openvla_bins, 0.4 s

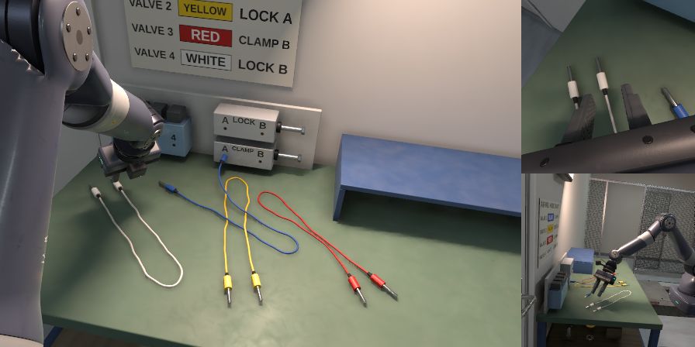R -298 -1 849, -40 39 83, 80 -31 52, 34. Base. Camera 555, 6 -83 -56

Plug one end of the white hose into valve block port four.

116 136 140 128 124 124 80 128 128 128
